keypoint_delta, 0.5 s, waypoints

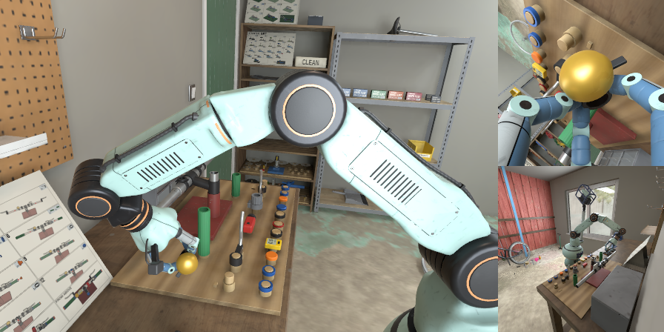R -111 402 578, 48 74 46, -86 31 41, 18, tips 0 -7 144, 31 17 146, -7 4 144. Base. Camera 1410, 2 34 94, 100 -5 0

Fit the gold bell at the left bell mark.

R461504474462469571502481521t502510495i472486487m517499492
